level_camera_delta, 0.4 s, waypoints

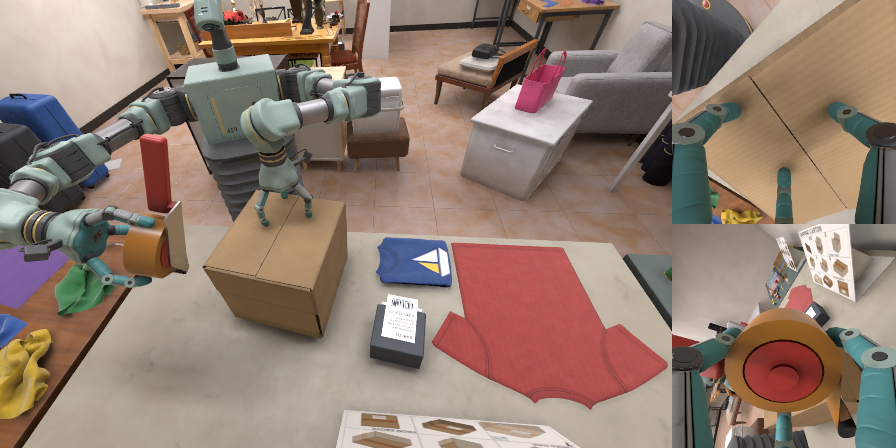R -349 377 343, 95 30 -2, -30 95 0, 99, tips 0 -58 147, 50 29 147, -49 29 147. L -165 513 572, -1 100 0, 95 1 -31, 106, tips 0 61 147, 52 -30 147, -54 -31 147. Base. Camera 1561, -5 71 70, 100 7 0

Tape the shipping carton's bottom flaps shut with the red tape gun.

R539505476509513484485t500530496i463475491m536474490 L501508500501500500496t500498500i499501500m502501500 B500500500
